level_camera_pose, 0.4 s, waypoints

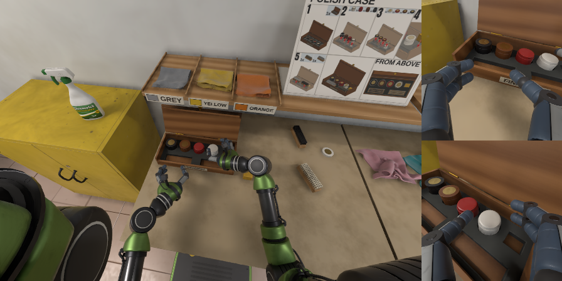R 25 631 434, -40 39 83, 86 -16 49, 58, tips 0 -38 145, 12 37 146, -12 37 147. L -158 641 325, -7 33 94, 100 -1 8, 56, tips 0 37 145, 12 -36 147, -12 -36 147. Base. Camera 1531, 0 80 60, 100 0 0
R506658359460539583586484549058t500500500i500500500m500500500 L461660331493533594600499508056t500500500i500500500m500500500 B500500500

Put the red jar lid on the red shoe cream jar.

R548659362478539589594484531058t500501500 Lt500499500
